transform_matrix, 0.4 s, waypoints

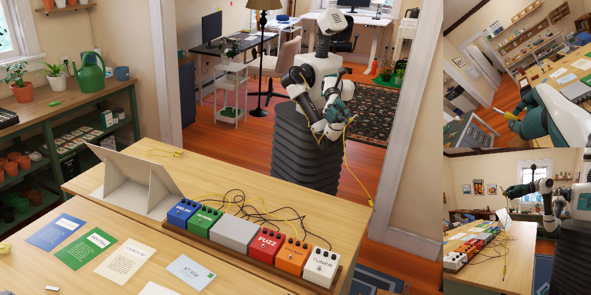R 490 -299 465, 93 8 -36, 8 -100 1, 1, tips 16 34 125, 16 58 125, 7 44 64, -10 42 57, -21 41 52. Base. Camera 1404 -1326 1051, -77 42 -48, 47 88 0
matrix: 0.359 0.084 0.929 0.490 0.035 -0.996 0.077 -0.299 0.933 0.005 -0.361 0.465; gripper: 0.001; thumb: 0.016 0.034 0.125; index: 0.016 0.058 0.125; middle: 0.007 0.044 0.064; ring: -0.010 0.042 0.057; little: -0.021 0.041 0.052
base: 0.000 0.000 0.000

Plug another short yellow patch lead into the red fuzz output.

matrix: 0.358 0.085 0.930 0.490 0.036 -0.996 0.077 -0.299 0.933 0.006 -0.359 0.466; gripper: 0.000; thumb: 0.017 0.043 0.122; index: 0.017 0.048 0.123; ring: -0.010 0.043 0.056; little: -0.022 0.041 0.052
base: 0.052 0.034 0.017
